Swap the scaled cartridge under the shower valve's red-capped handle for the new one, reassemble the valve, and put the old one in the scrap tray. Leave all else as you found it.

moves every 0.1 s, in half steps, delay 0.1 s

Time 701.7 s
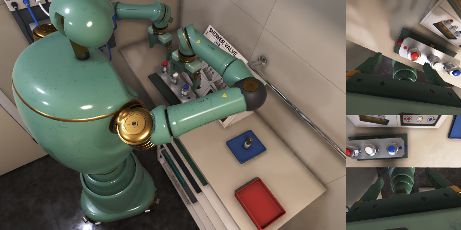C557 R520678409500600500571500430110e559620348 L492696470500600500572500430110e424656485

hold
R500502502
R502504506500500500490
R505510514
R507516522500500500488 L498498498
R509524532
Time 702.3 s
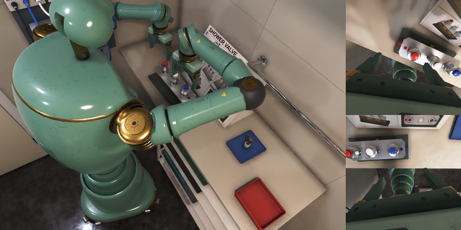C557 R521681412500600500571500430088e558621350 L492696470500600500572500430110e424656485

R514532541500500500485
R516538543
R514544541502500500495
R512546536
R509544526
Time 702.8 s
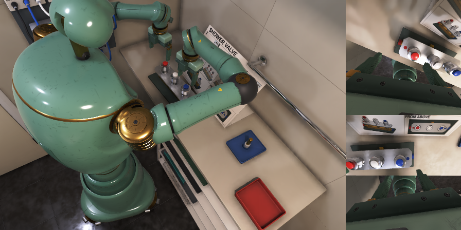C557 R525692424500600500571500430068e556627359 L492696470500600500572500430110e424656486

R505542516
R502538508
R500530504
R498518500500500498503
R498510500
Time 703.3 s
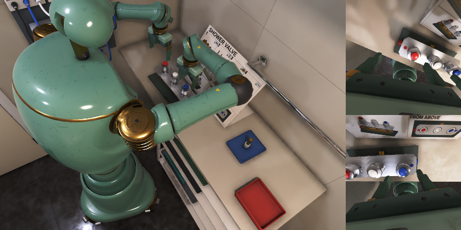C557 R526701426500600500571500430069e556632362 L492696470500600500572500430110e424656486

R500502500500500500495
hold
hold
hold
R498500500
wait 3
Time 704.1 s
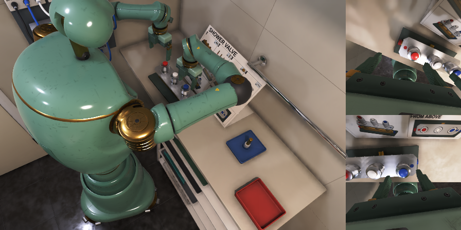C557 R526702426500600500571500430066e556633362 L492696470500600500572500430110e424656485

hold
R500498498
hold
R498498498
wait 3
R500504500
R500510500500500500503
R500518500
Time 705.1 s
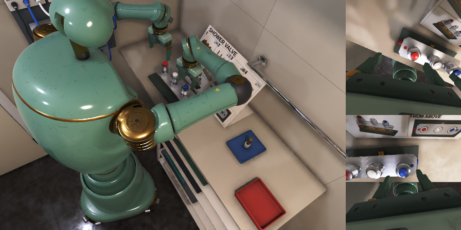C557 R526702426500600500571500430066e556633362 L492696470500600500572500430110e424656485

R498524500500500500496
R498528498
R498530500
R500528500
R500526500
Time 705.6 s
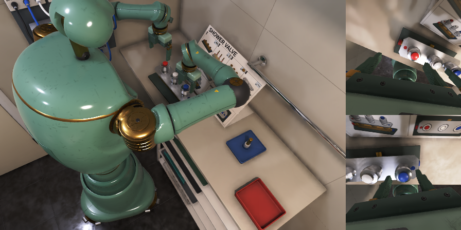C557 R526710427500600500571500430063e555638363 L492696470500600500572500430110e424656485

R498520498
R498512498502500500503
hold
R500498500500500500496
R500498500
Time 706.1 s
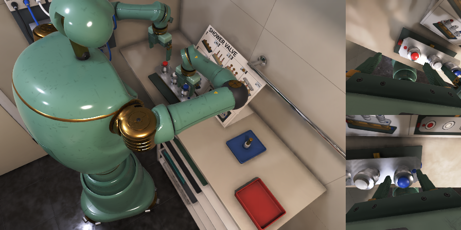C557 R526714426500600500571500430066e555640363 L492696470500600500572500430110e424656485

hold
hold
hold
R498498498500500500460
R498498498500500500460
R500500500500500500490
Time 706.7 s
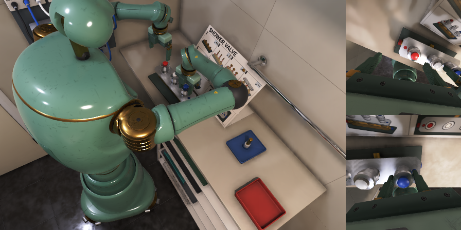C557 R526714426500600500571500430047e555640363 L492696470500600500572500430110e424656485

R500500500500500500490
R500498500500500500490
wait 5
R498496498
R498492498
R500490500
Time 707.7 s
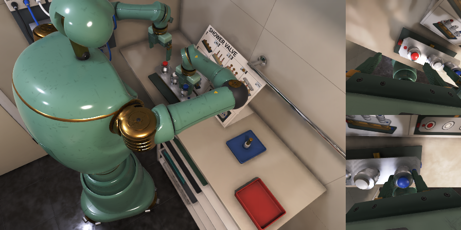C557 R526713426500600500571500430047e555640363 L492696470500600500572500430110e424656485

R500492500
hold
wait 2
R500492498
R500484498
R500478498
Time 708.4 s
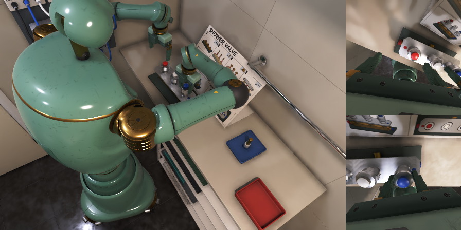C557 R526712426500600500571500430047e556638363 L492696470500600500572500430110e424656485

R500474500
R500474500
R500472500
R504466496
R511464487
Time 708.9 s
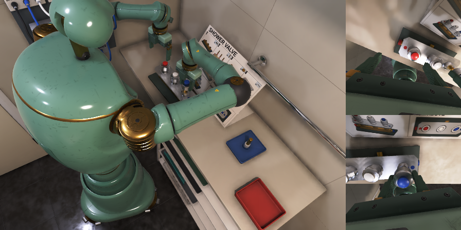C557 R526704426500600500571500430047e556633362 L492696470500600500572500430110e424656485

R527476473
R540490458
R552500448
R557504443
R557508441
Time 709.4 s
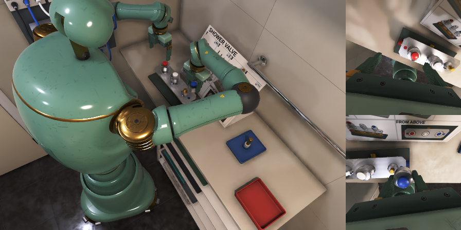C557 R536701416500600500571500430047e561631347 L492696470500600500572500430110e424656485

R557510441
R557510441
R557510439
R557518439
R555526443
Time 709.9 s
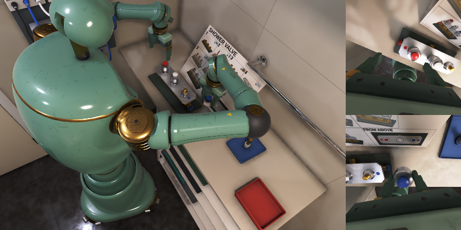C557 R553704400500600500571500430047e564632328 L492696470500600500572500430110e424656485

R546534454
R536542462
R525550471
R515554477
R509556486
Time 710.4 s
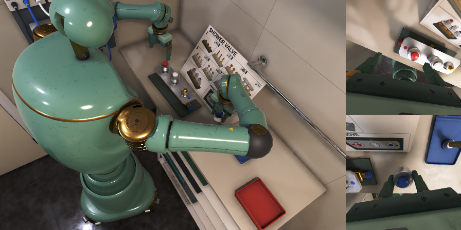C557 R563716389500600500571500430047e563638320 L492696470500600500572500430110e424656485

R506558494
R502558498
R500552498
R500540498
R498528498
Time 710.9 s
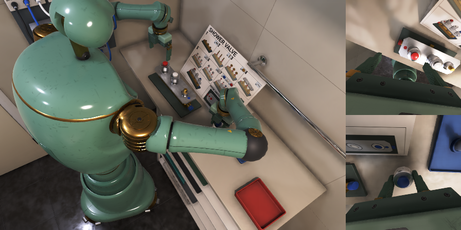C557 R564732387500600500571500430047e563645323 L492696470500600500572500430110e424656486

R498518500
R498512500
R500510500
R500510500
R498508500
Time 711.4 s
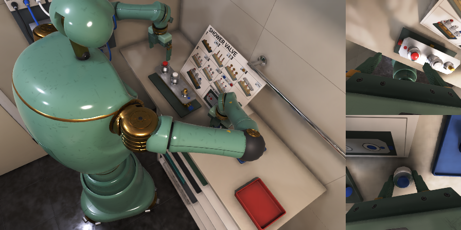C557 R564736387500600500571500430047e563647323 L492696470500600500572500430110e424656485

R498506498
R500504498
hold
hold
R500502500500500500517
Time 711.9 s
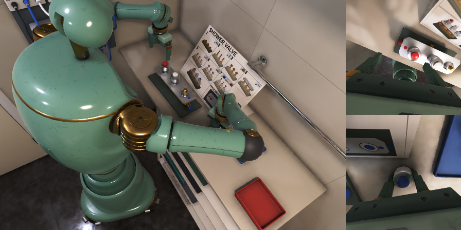C557 R564738387500600500571500430047e563648324 L492696470500600500572500430110e424656485

hold
hold
hold
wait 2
R500492498
R500484498
